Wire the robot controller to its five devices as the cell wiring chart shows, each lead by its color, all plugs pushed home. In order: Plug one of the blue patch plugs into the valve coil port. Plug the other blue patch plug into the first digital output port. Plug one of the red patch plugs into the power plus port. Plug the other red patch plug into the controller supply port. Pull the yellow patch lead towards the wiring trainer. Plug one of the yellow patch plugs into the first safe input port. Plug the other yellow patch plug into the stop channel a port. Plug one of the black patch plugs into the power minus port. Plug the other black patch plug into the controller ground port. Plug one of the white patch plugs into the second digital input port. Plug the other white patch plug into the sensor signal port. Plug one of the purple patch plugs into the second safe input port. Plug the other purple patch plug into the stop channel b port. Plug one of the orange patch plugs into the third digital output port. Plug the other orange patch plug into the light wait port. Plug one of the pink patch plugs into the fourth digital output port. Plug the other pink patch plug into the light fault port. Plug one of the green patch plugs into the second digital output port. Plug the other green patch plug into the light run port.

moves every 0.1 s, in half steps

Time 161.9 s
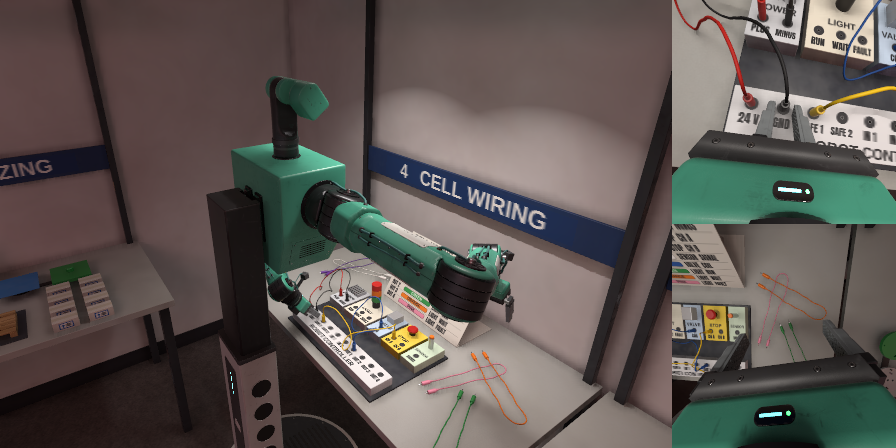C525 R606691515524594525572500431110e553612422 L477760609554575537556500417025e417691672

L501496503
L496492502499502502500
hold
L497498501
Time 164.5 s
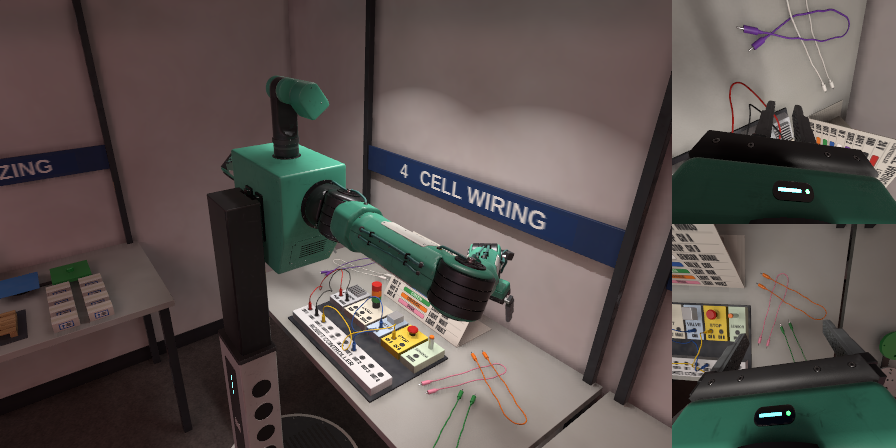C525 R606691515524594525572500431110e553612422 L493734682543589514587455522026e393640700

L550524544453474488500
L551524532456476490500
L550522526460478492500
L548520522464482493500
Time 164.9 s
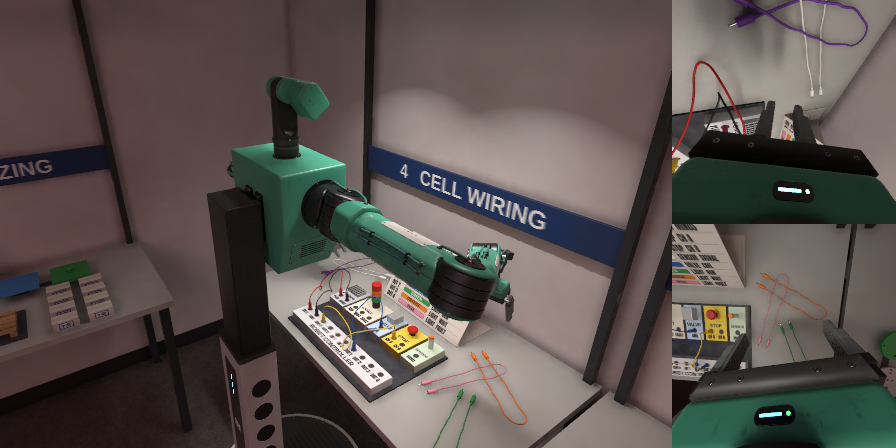C525 R606691515524594525572500431110e553612422 L505740690548587493577462552026e399643701

L547520520467484495500e543524507
L551522517466484496500
L558524518463484497500
L570532518458482498500
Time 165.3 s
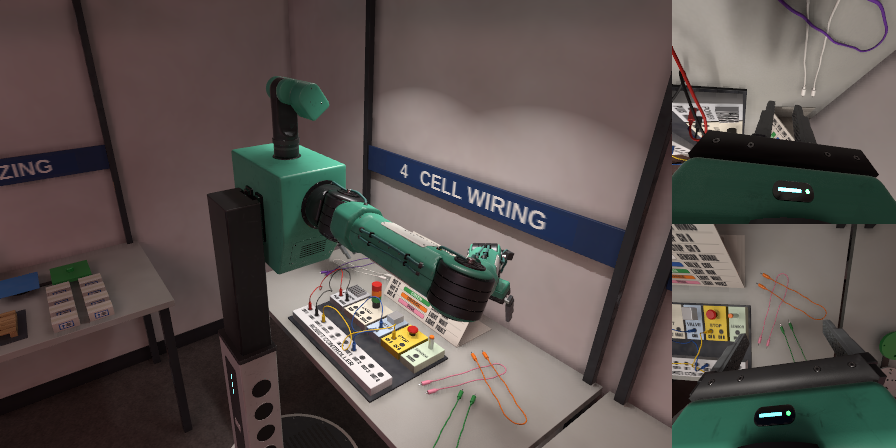C525 R606691515524594525572500431110e553612422 L517745695553582477568476569026e409650702

L584540515453482498500
L587542510458484498500
L579542508468488500500
L568542503483492500500
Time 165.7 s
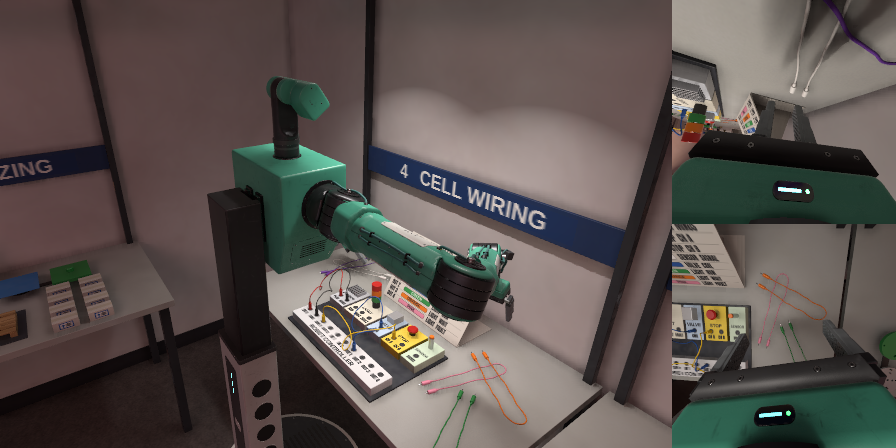C525 R606691515524594525572500431110e553612422 L535754698556572459560499580026e427667696

L552540499
L532530495
L518520495
L507510497
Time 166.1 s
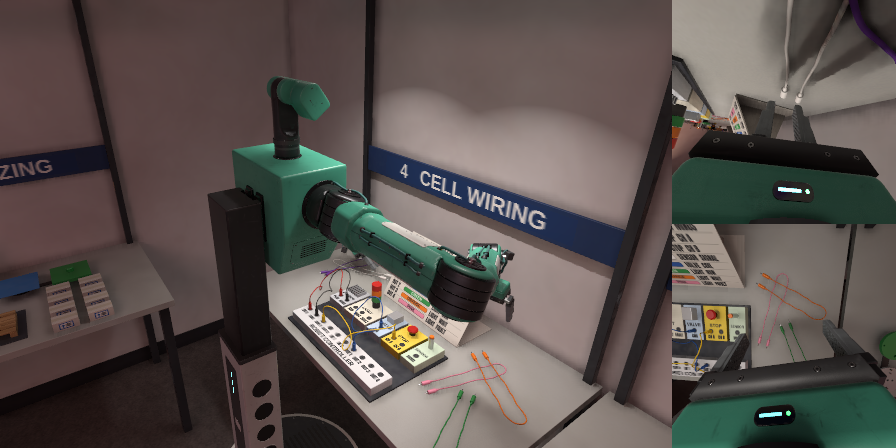C525 R606691515524594525572500431110e553612421 L544761697557571458558501581026e438674691

L500502500500500500500
hold
hold
L512506489
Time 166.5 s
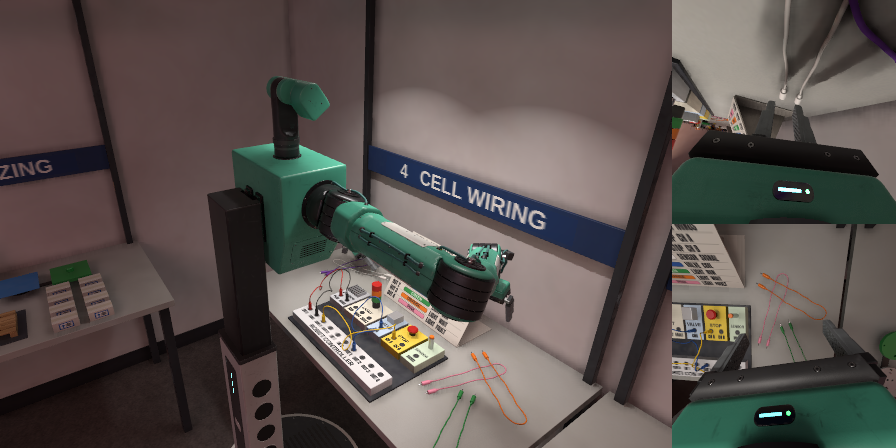C525 R606691515524594525572500431110e553612421 L544762697557571458559501581026e439674691

L523514480501498498500
L527524475
L521532476
L513530485
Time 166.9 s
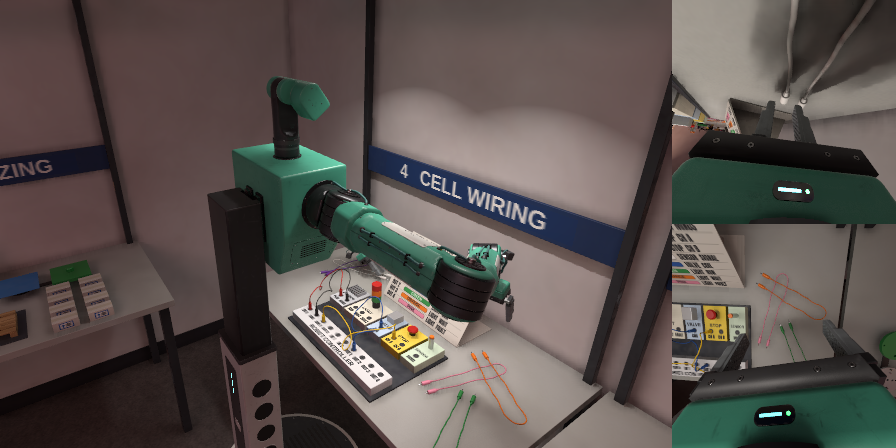C525 R606691515524594525572500431110e553612421 L550767692558571459558500581026e444678687

L503524492502498501500
L499514497
L498508499501500498473
L498504499
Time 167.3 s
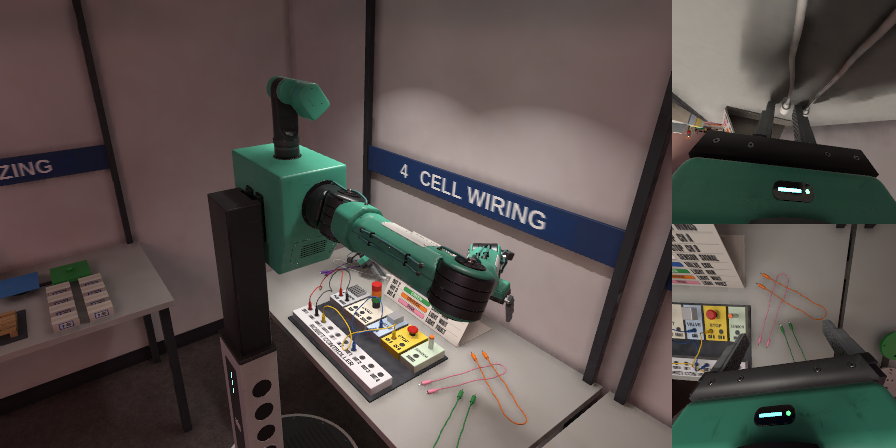C525 R606691515524594525572500431110e553612421 L550771691558571460558500582018e447680684

Le510496500
hold
hold
hold
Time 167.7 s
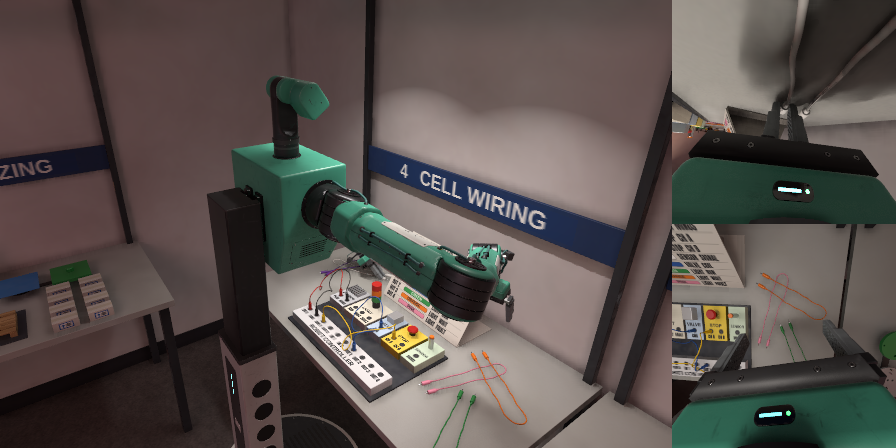C525 R606691515524594525572500431110e553612422 L550771691558571459558500582012e447679685

hold
L499486502
L498466503502500501500
L494438506502502501500
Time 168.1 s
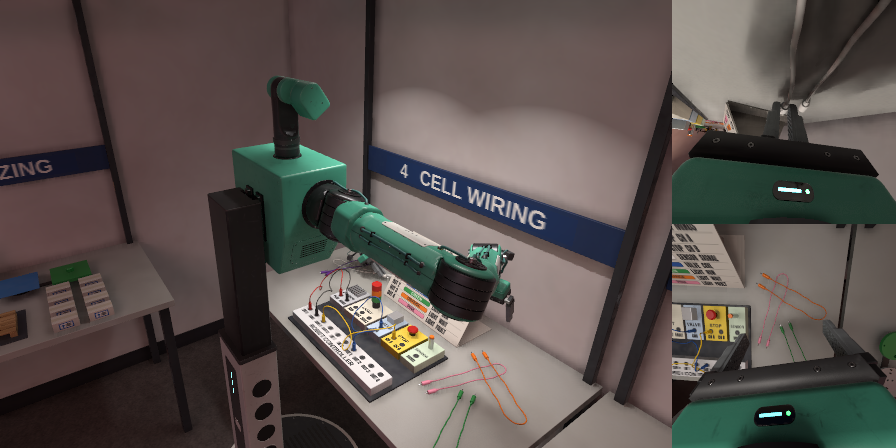C525 R606691515524594525572500431110e553612422 L550766692558571460558499582012e445677687

L486420507504504501500
L474404509507508500500
L467394514510512499500
L456392519513516499500e447426546
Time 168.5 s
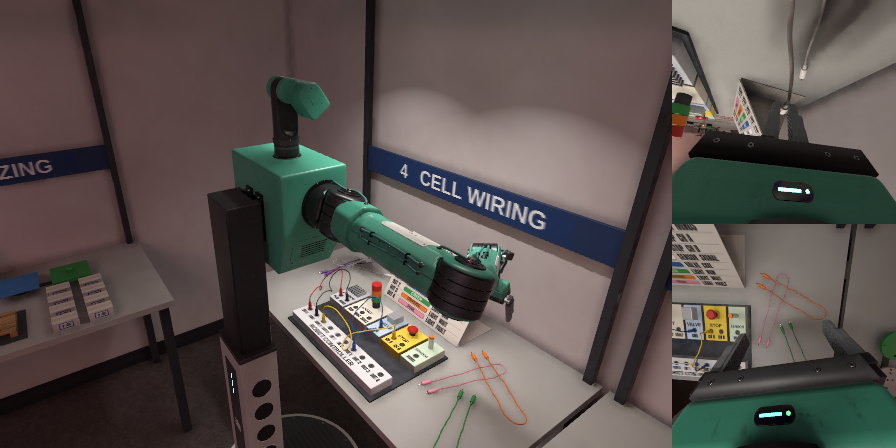C525 R606691515524594525572500431110e553612421 L545745694555574462563493578012e434665697

L449390521517520500500
L443394520518524498500
L439396519519526496500
L437396518521528495500
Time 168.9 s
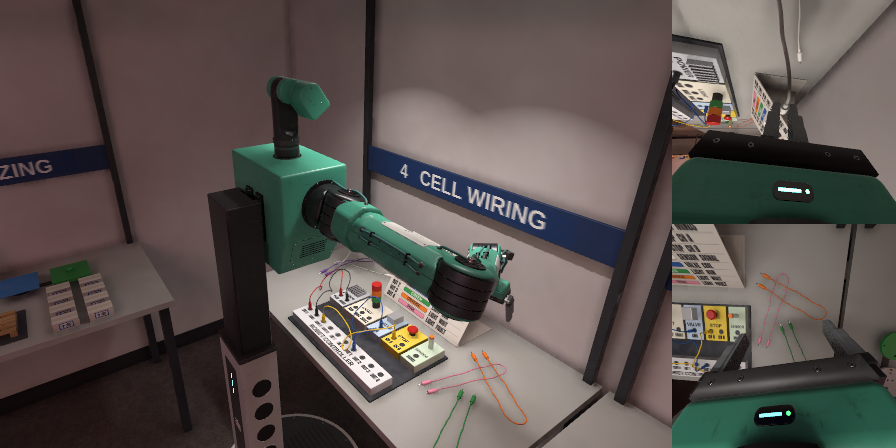C525 R606691515524594525572500431110e553612422 L533723699550578464575481564012e420649704

L436396517522530493500
L435394514524532490500
L434396509522534488500
L433400506522536486500
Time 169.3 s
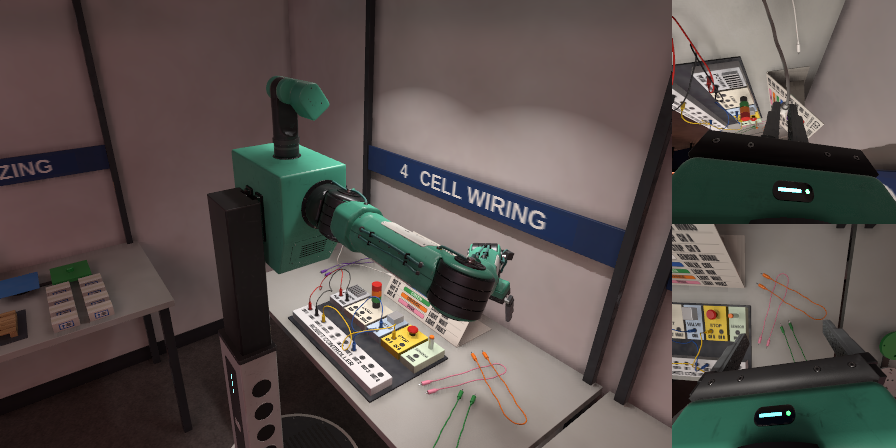C525 R606691515524594525572500431110e553612422 L519700702549581466585465540012e405635705

L433400506520538485500
L433400503517538482500
L431398499515540481500
L433398496515542481500
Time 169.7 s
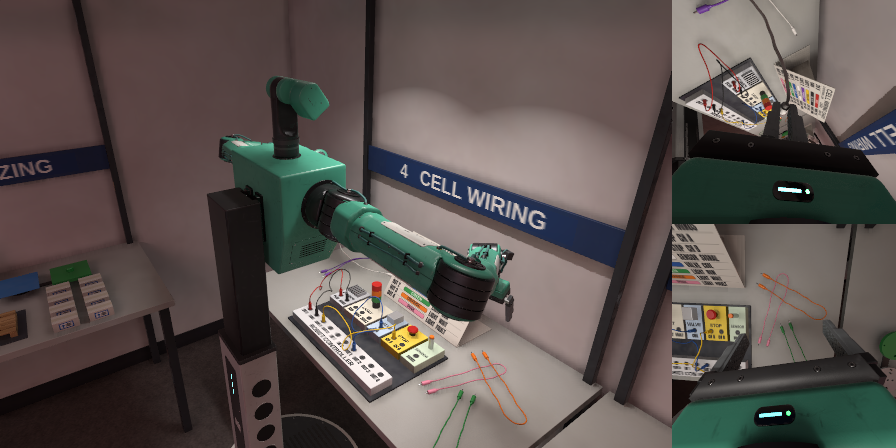C525 R606691515524594525572500431110e553612422 L504679702549579463586450509012e389622702

L434396494513542480500
L435400492512542479500
L433402491509542480500
L430402486506540480500
